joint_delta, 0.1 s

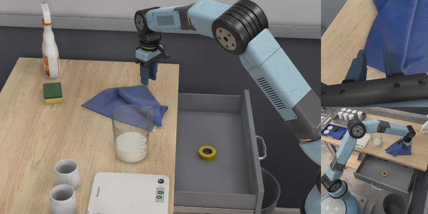R joints 22 40 -29 80 22 66 -21, 737 -472 983, 1 3 -100, 56 83 3, 34. Camera 635 1134 1990, 3 -82 -57, -100 -5 2

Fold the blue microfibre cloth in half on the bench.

R553544524416499533434500
